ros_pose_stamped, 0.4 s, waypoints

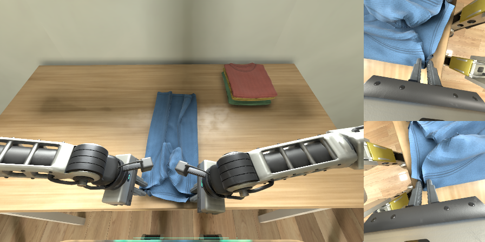R 218 -37 818, 0 31 -95, 100 -5 -1, 13. L 235 115 818, 0 -31 -95, -100 5 -2, 15. Base. Head 0 54. Camera 112 0 1325, 58 0 -81, 0 -100 0
right_pose: {position: {x: 0.2177, y: -0.0365, z: 0.8184}, orientation: {x: -0.717, y: -0.679, z: -0.110, w: 0.114}}
right_gripper: {position: 0.0132}
left_pose: {position: {x: 0.2348, y: 0.1147, z: 0.8178}, orientation: {x: 0.679, y: -0.717, z: 0.114, w: 0.108}}
left_gripper: {position: 0.0145}
base: {forward: 0.0000, left: 0.0000, turn_left: 0.000}
head: {pan: -0.001, tilt: 0.950}

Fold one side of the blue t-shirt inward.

right_pose: {position: {x: 0.2218, y: -0.0361, z: 0.8163}, orientation: {x: -0.717, y: -0.680, z: -0.106, w: 0.113}}
right_gripper: {position: 0.0082}
left_pose: {position: {x: 0.2397, y: 0.1144, z: 0.8157}, orientation: {x: 0.679, y: -0.717, z: 0.114, w: 0.108}}
left_gripper: {position: 0.0085}
base: {forward: -0.0001, left: 0.0000, turn_left: 0.000}
